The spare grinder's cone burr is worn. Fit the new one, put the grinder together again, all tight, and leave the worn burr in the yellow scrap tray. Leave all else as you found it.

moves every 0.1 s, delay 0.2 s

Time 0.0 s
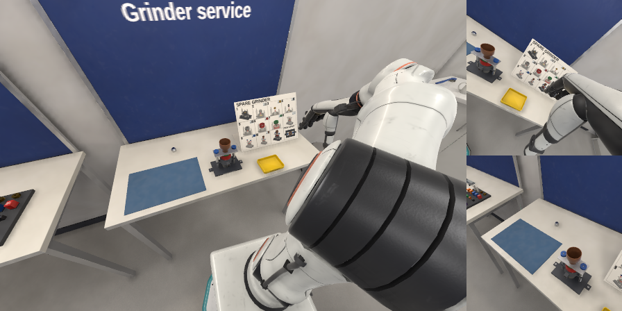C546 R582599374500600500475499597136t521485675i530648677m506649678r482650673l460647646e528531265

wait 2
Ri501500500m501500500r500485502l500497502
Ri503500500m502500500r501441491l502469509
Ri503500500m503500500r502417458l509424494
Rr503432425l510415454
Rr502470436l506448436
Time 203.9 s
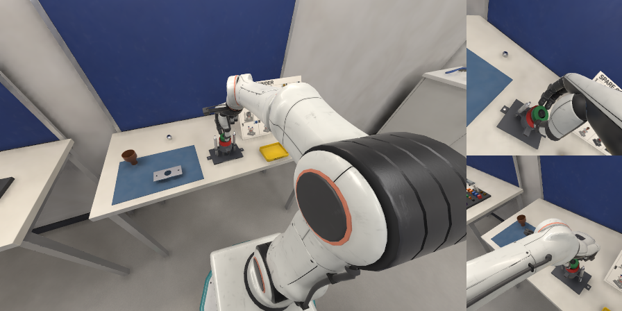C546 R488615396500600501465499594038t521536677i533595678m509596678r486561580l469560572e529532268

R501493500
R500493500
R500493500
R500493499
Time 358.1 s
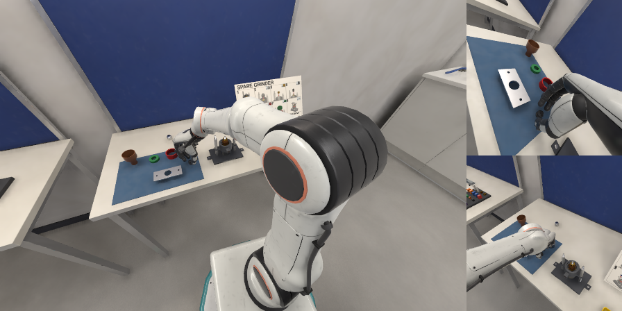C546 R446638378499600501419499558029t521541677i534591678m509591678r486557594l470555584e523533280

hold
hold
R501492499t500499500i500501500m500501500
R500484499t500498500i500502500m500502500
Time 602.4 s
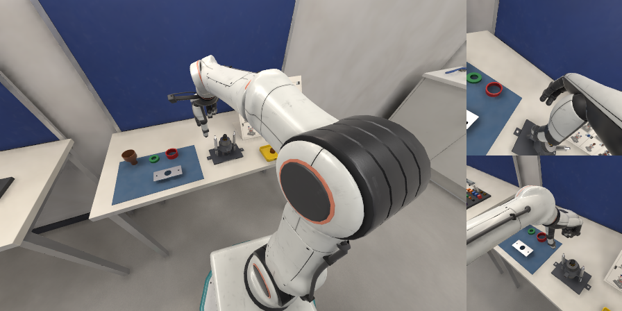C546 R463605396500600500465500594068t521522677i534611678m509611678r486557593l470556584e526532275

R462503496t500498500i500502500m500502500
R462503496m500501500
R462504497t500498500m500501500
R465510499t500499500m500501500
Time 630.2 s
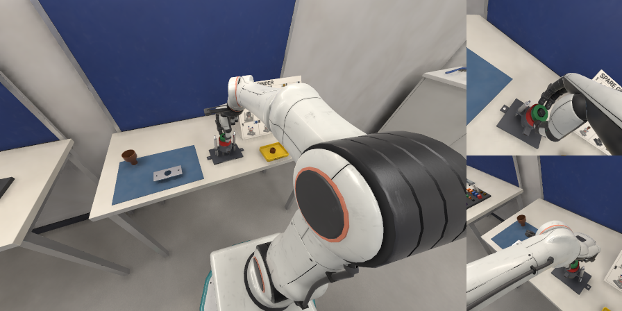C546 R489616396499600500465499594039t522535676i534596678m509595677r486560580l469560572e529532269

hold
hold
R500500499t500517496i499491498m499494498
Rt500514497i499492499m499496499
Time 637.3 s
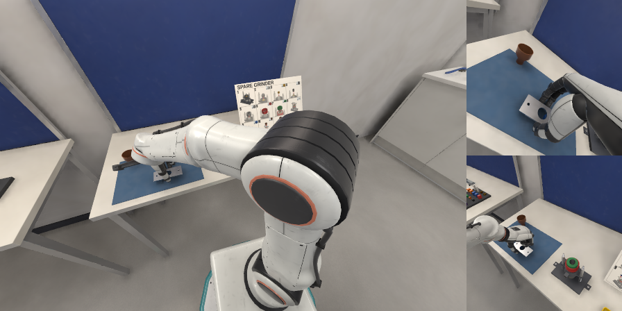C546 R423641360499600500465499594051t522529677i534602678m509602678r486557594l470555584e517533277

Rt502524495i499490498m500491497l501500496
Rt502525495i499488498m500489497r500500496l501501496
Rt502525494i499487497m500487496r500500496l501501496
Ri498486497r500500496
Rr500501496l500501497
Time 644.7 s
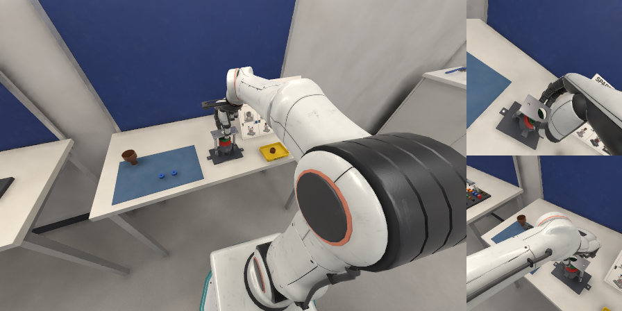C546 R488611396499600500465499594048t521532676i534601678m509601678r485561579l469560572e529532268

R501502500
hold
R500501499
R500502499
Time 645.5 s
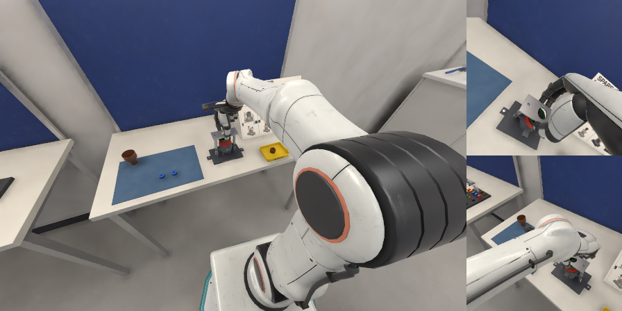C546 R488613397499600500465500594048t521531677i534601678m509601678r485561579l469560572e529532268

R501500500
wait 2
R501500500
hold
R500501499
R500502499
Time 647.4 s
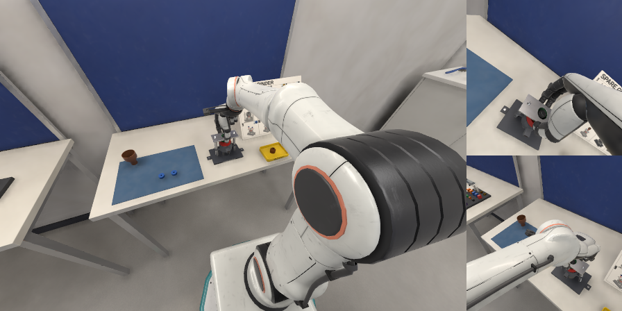C546 R488616397499600500465500594048t522531677i534601678m509601678r485561579l469560572e529532269

Rt501519496i499491498m499491497
Rt500507499i500497499m500497499
Rt500499500i500501500m500501500
Rt500499500i500501500m500501500
R501500499t500499500i500502500m500502500
Rt500498500i500502500m500502500
Rt500495500i500506500m500505500r500499502l500499502
Rt500490500i500510500m500509500
Rt500492500r500498509l500499506
Ri499504500r500498506l501497509
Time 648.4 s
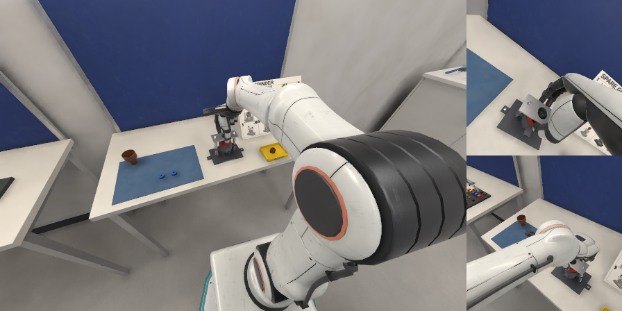C546 R488617396499600500465499594055t522528677i534604678m509604678r485561579l469560572e529532269

Rr500499504
Rr501498505l501500504
Rl501500503
Rt499501500r500499504
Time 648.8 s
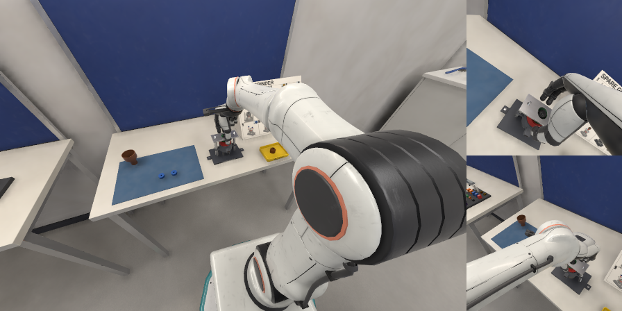C546 R488617396499600500465499594072t522519677i533613678m509613678r486558587l469556581e529532269

Rr500501502
Rr500501502
hold
R501498500
R500492500
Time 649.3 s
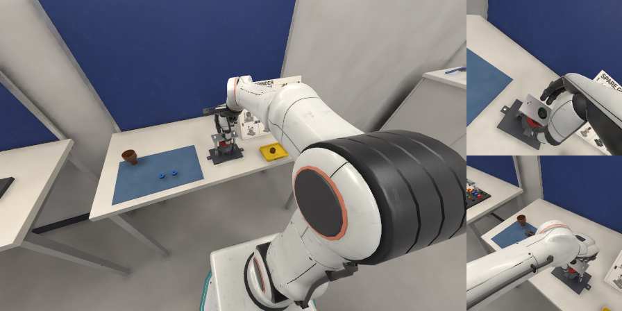C546 R488617396499600500465499594071t521520677i533613678m509613678r486557593l470556584e529532269

R500484499
R499474499
R496469498t500503500i500497500m500497500
R485475491t500504500i500498500m500498500
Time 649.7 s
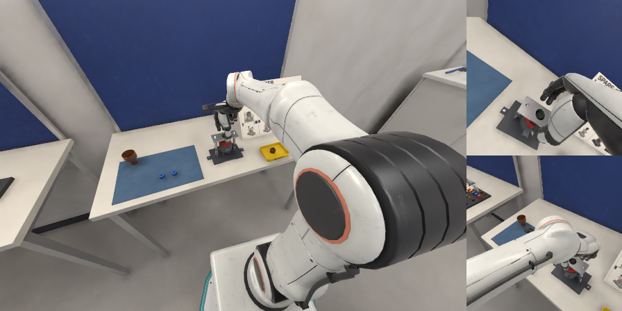C546 R488613396499600500465499594071t521520677i533613678m509613678r486557594l470556584e529532268

R473485484t501511499i500495500m500495499r499501497l500500497
R465494481t500504500m500496500r499500500l500500501
R461500480t500503500m500497500l501500500
R460505478t500510498i500494499m500494499r500500498l501500498
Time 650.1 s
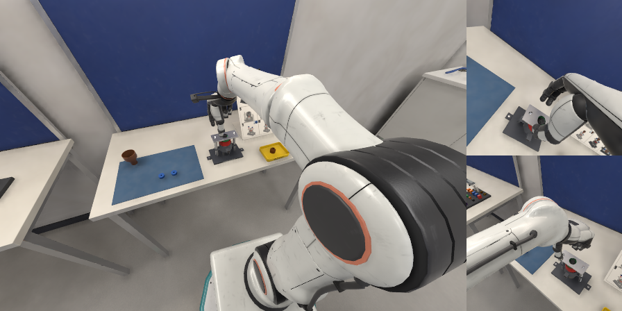C546 R480603392499600501465499594060t522527676i533609678m509609677r486558592l470556583e530532266

R461504478t500503500i500495500m500496500r500500501l500500501
R461503478t500502500i500496500m500496500
R461504479t500500501i500496500m500497501r500500502
R462508479t500499500i501500500m501500500
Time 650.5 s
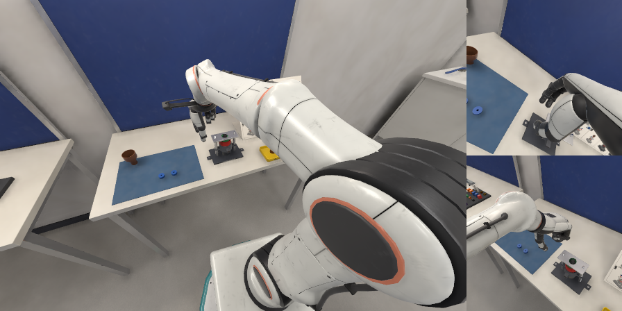C546 R462604383500600501465499594049t522533676i533603678m509603677r486557593l470556583e531532265

R463511479t500506499i500497499m500498499r500500498l501500498
R464515479t500501500i500499500m500498500r501500500l501500500
R465518480t500501500m500499500r501500500l501500500
R465520481t501508499i500496500m500496500r500500498l500500498
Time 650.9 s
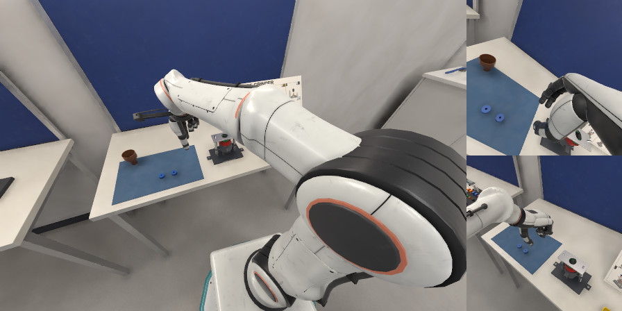C546 R446608374500600501465499594044t522535676i534600677m509601677r486557593l470556584e530532267

R466520482t500501500i500497500m500498500r499500500l500500501
R466520481t500502500i500499500m500498500r499500500l500499500
R468520481t499497501i500500501r500500502l500500502
R469522481t500504500i500498500m500498500r500500499l500500499
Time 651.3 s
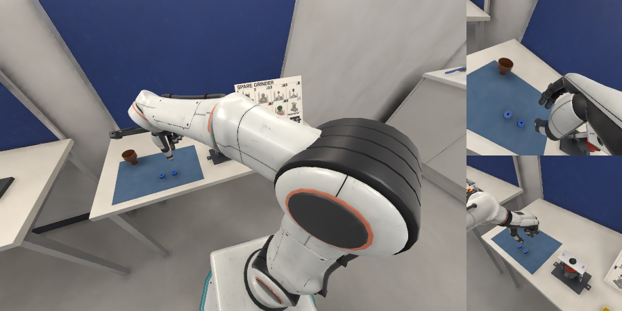C546 R430617366500600501465500594038t522538676i533597678m509598677r486557593l470556584e526532271

R471525482t501513497i499493498m500494498r500501496l501501497
R482527489t500498501i501500500m500500501r500500501l501500500
R493527496i500502501m500502501r500500502
R500522499t499491502
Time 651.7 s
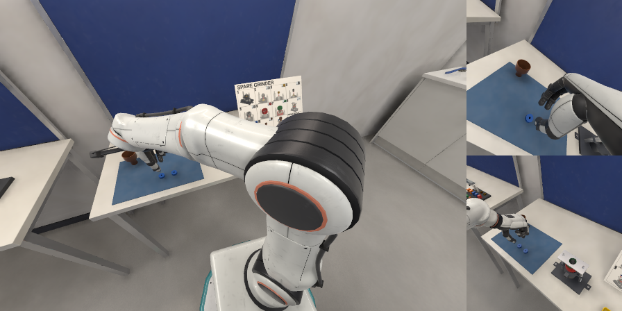C546 R418626359500600501465500594031t522542675i533595677m509595677r486557592l470556583e518533275

R502515499i500501500
R502507500
hold
hold
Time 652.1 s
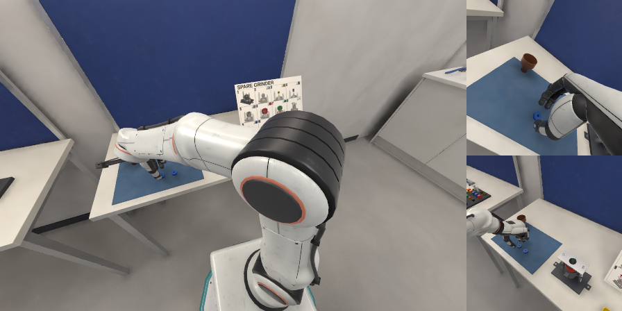C546 R416637358500600500465500594039t521536677i534597678m509597678r486557594l470556584e515534277

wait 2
R502500500
R502502500t500501500i500499500m500499500
R502504501
R503506501i500501500m501500500
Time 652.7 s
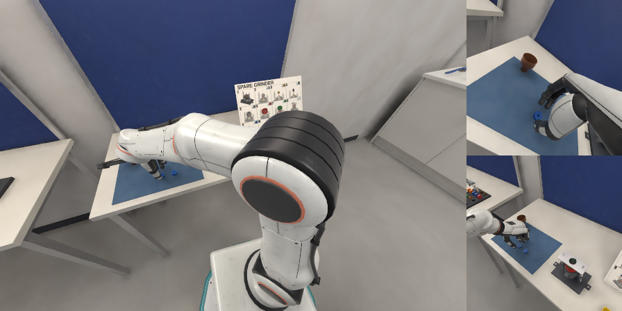C546 R416637358499600500465499594040t521536677i534597678m509597678r486557594l470556584e514534277

R502507500i500499500m500499500
R501508499t500501500i500501500m499500500
R501507499i500498500m500499500
R502505500i500499500
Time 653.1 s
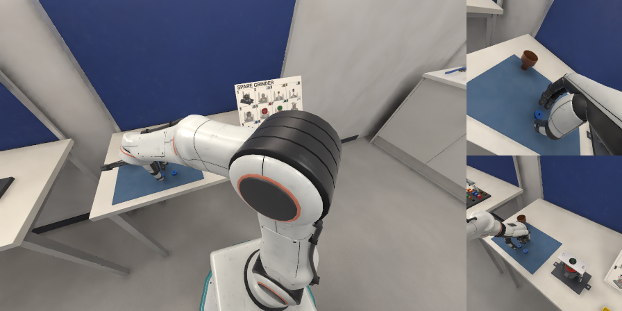C546 R417640358500600500465500594038t521537677i534597678m509596678r486557594l470556584e514534278

R502503500
R501502500
R501501500
hold
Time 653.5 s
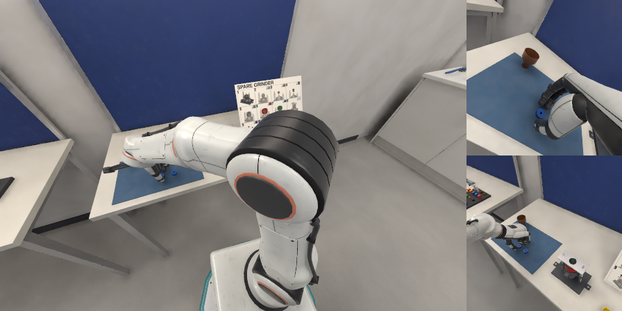C546 R417642358499600500465500594036t522538677i534595678m509595678r486557594l470556584e513534278

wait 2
Rt500505500i500495500m500495500
hold
Rt500505500i500495500m500495500
Rt500505500i500495500m500495500
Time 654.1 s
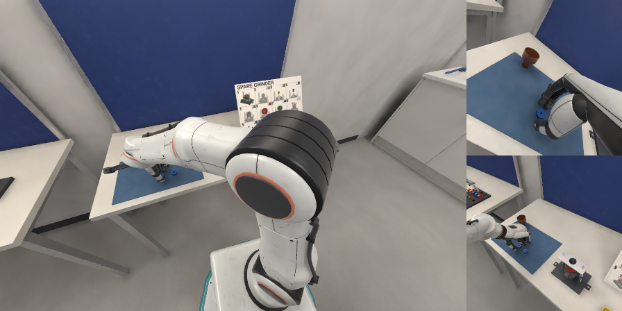C546 R417643358499600500465499594034t522539677i534594678m509594678r486557594l470556584e513534279

Rt500505500i500495500m500495500
Rt500505500i500495500m500495500
Rt499500500i500499500m500495500
Rm500495500
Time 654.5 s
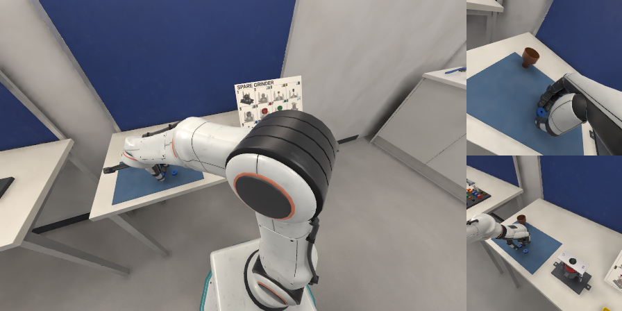C546 R417643358499600500465499594020t522545677i534587678m509587678r486557594l470556584e513534279

Rt500507498i499497499m499498499
Rt501517495i499493498m499496497r500501496l500501497
Rr500500496l501500496
Rt502516496i499492498m500494497r500500496l501501496
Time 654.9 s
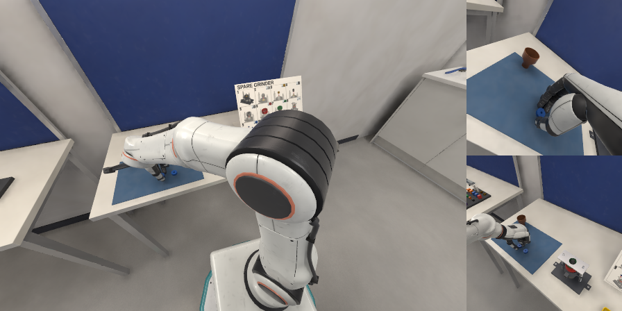C546 R417643358499600500465499594019t521544677i534586678m509583679r486557594l470556584e513534279

Rt502516496i498491497m500493497r500500496l501501496
R501496500i498490497m500492497r500500496
R501490500t502516495r500501496l500501497
R502482500t502517495r500501496l500501497
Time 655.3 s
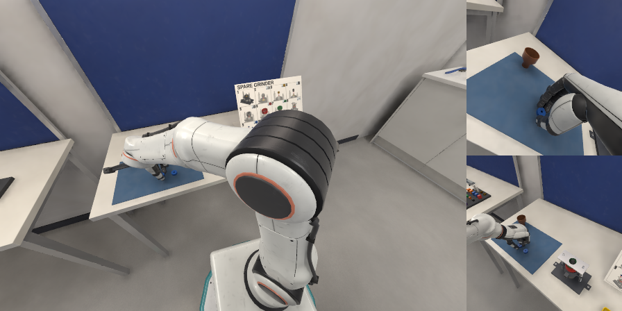C546 R417643358499600500465499594016t521548677i534586678m509585678r486557588l470557579e513534279

R504475500500499500500r500501496l500501497
R509470503500498500500t503518495i498490497r499501496l500501497
R517469508500496500500t503519494l500501497
R523470512500494500500r499502498
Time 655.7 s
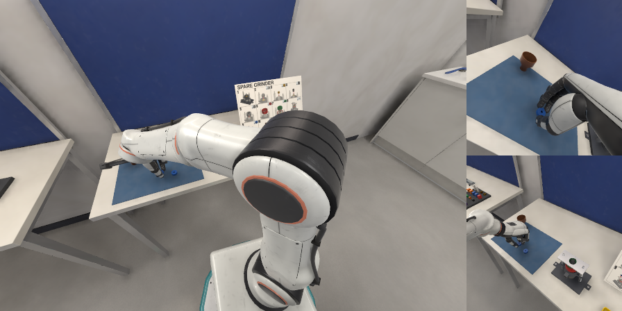C546 R418636358499600501465499593015t521548677i534586678m509584678r486558583l470558575e516533277

R525471514500494500500t503520493i498488496m499491496
R526472514500494500500t503522493m499490496r500502499
R526473514499493500500t503521493i497487496
R527473515500493500500r500501499
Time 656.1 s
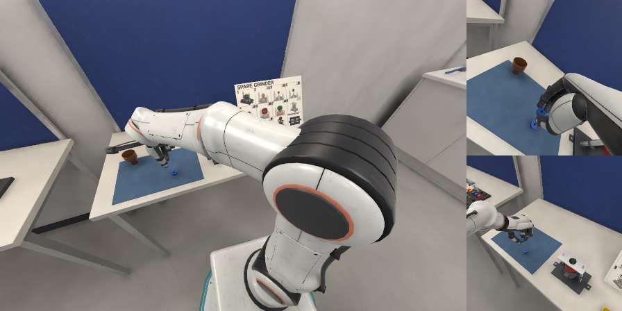C546 R426623363499600501458499591015t521548676i534586678m509584678r486560580l469559573e524532273

R527475515500494500500
R527476514500494499500
R526476514500493499500
R527477516500492500500
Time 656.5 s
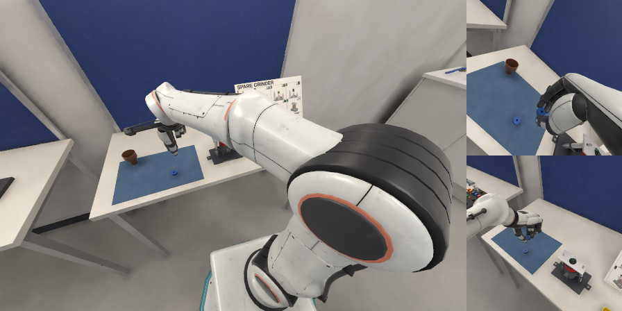C546 R436613368499600501449499586015t521549676i534586678m508584678r486561580l469559572e529532269

R530481517500491500500
R532486519500489500500
R534492520500487500500
R535498520500485499500
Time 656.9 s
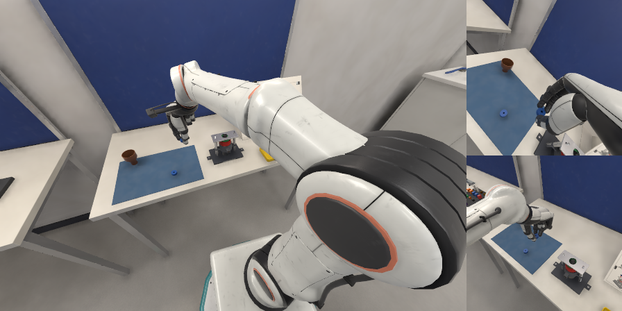C546 R449603376499600500439499579015t521549676i534586678m508584678r486561580l469559572e530532267

R535501519500485499500
R536501519500485500500
R536502518500485500500
R531506515500487499500
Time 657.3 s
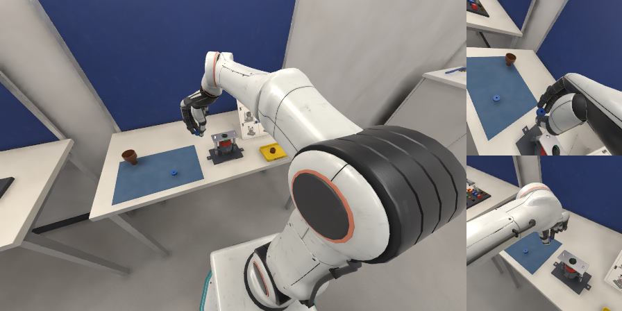C546 R463601384499600500423499564015t521549676i534586678m508584678r486561580l469559572e529532271

R523511511500491499500
R514513506499495499500
R507512502
R502509500
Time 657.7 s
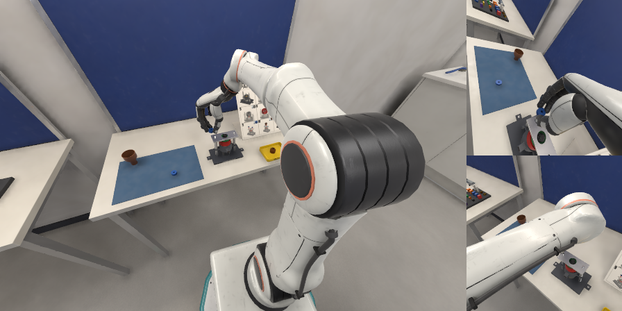C546 R475603391499600500413499549015t521549676i534586678m508584678r486561580l469559572e528533278

hold
hold
hold
R501500499
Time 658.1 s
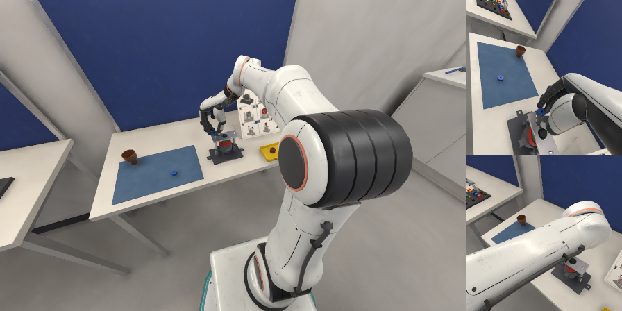C546 R478608392499600500412500547015t521549676i534586678m508584678r486561580l469559572e527533280

hold
R501501500
hold
R501501500
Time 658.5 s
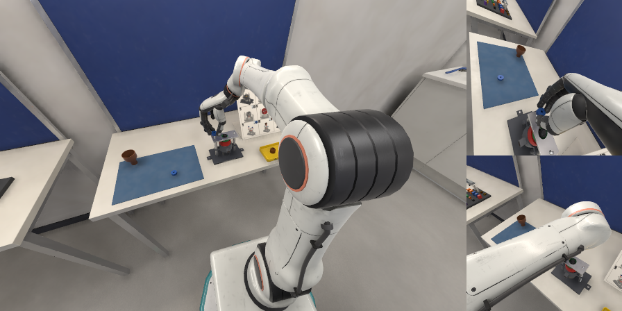C546 R478608392499600500412500547015t521549676i534586678m508584678r486561580l469559572e527533280

R501501499t502520493i498486495m500491496
hold
R501500499
R501500500
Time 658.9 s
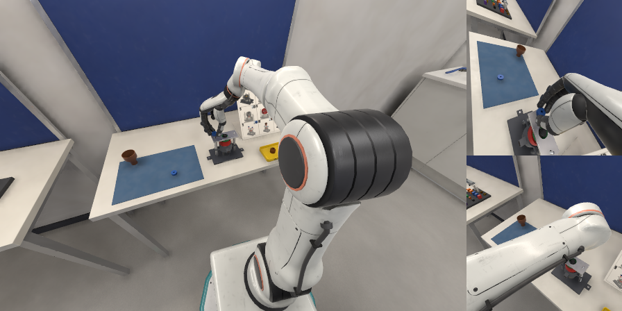C546 R478608392499600500412500547015t521549676i534586678m508584678r486561580l469559572e527533280

hold
hold
hold
R501500499501499502500
R502500499501499504500
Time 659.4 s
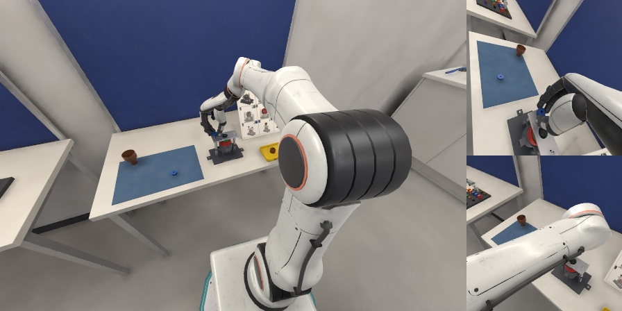C546 R478609392499600500412500547015t521548676i534585678m509584677r486561580l469559572e527533280

R503499500501500504500
R502499500501500504500
R502500499500500504500
R502500499500500504500
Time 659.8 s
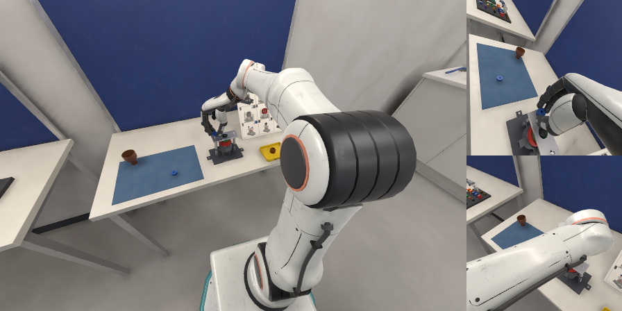C546 R478609392495600501411495546015t521548676i534585678m509584677r486561580l469559572e528533280

hold
hold
hold
R500499499
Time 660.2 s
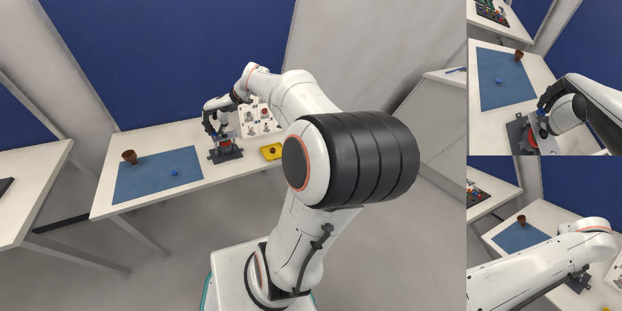C546 R478609392490600501412491546015t521548676i534585678m509584677r486561580l469559572e528533279

R499500499
hold
Rt504521493i497486495
R501501499
hold
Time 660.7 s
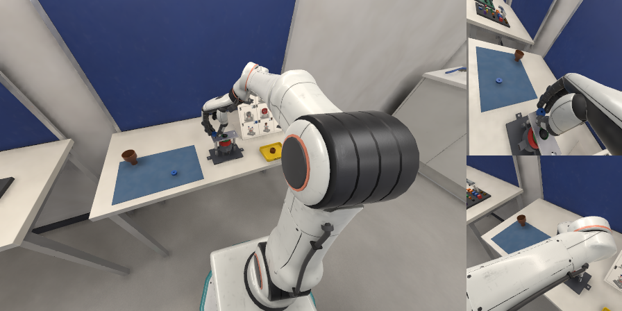C546 R478609392490600501412491546015t521548676i534585678m509584677r486561580l469559572e528533280

R500501499
R500501499
R500502499
hold
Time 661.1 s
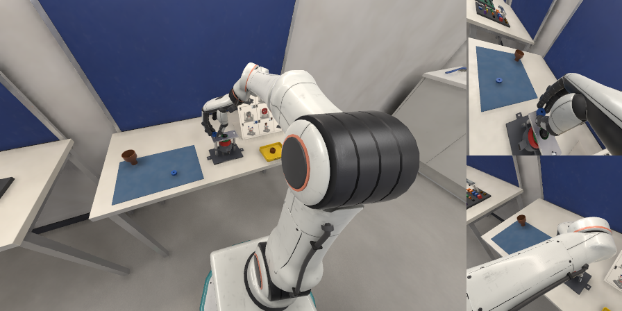C546 R478609392490600501412491546015t521548676i534585678m509583677r486561580l469559572e528533279

hold
hold
hold
hold
R500501499
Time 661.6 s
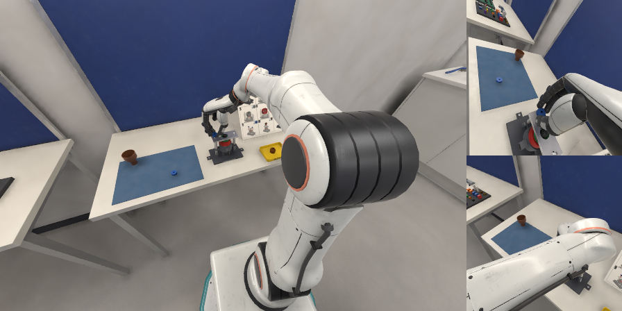C546 R478610392491600501412491546015t521548676i534585678m509583677r486561580l469559572e528533280

R500501500
R500501500
R500501500
R500501499
R500501499
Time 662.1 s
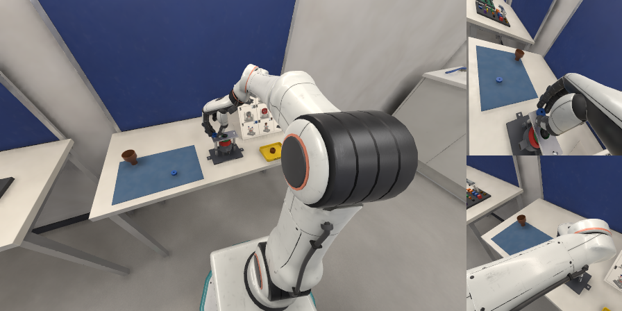C546 R478611392491600501412491546015t521548676i534585678m509583677r486561580l469559572e528533280

hold
hold
R500501499t504523493i497485495
Rt504524492
R500501499
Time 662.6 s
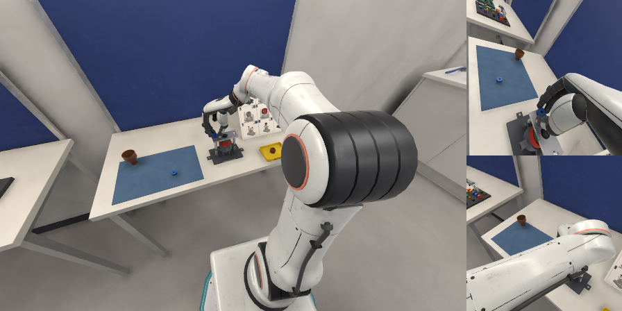C546 R478611392491600501412491546015t521548676i534585678m509583677r486561580l469559572e528533280

R500501499500501500500
R500501499500505500500t505524492i496485494
R500501499500510500500
R500501499500515500500
